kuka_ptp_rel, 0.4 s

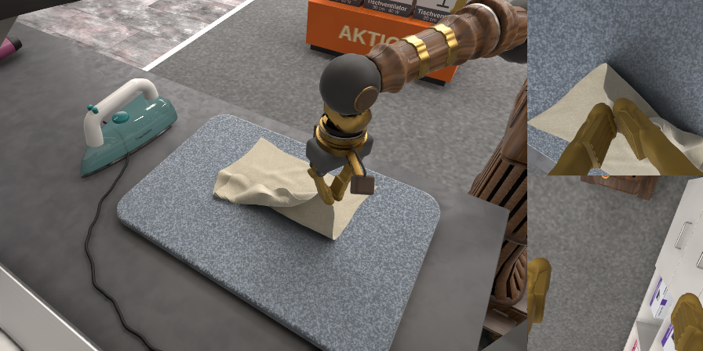R joints 154 1 57 87 -23 -80 59, 364 24 1151, 0 0 -100, 0 100 0, 100. L joints 137 31 -53 46 19 -85 -89, 398 678 1071, 0 0 -100, 50 86 0, 1. Torso joints 338. Camera 281 1039 1532, 38 -55 -75, -84 -54 -3

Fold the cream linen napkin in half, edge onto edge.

R: PTP_REL {A1 -0.02, A2 -0.03, A3 0.00, A4 -0.05, A5 0.00, A6 -0.02, A7 -0.01}
L: PTP_REL {A1 -0.05, A2 0.04, A3 0.02, A4 -0.09, A5 0.01, A6 -0.04, A7 0.01}
L: GRIP(0.0)
